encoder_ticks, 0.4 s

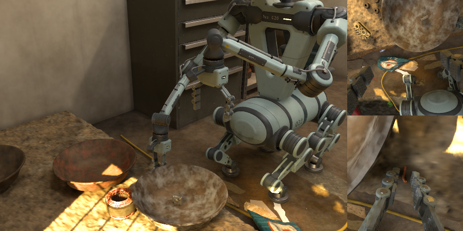R joints 36 21 -50 57 40 -67 18, 616 -187 188, 13 5 -99, 13 -99 -3, 22. L joints 66 18 -49 79 59 -115 45, 625 102 564, 0 0 -100, 0 -100 0, 116. Torso joints 38. Camera 1383 747 1025, -61 -67 -42, -73 68 -1
2461,2282,1484,2701,2506,1289,2256,22,2803,2256,1493,2945,2714,737,2560,116,38

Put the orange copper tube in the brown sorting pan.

2467,2261,1483,2651,2505,1315,2238,22,2804,2255,1492,2942,2714,738,2559,116,37
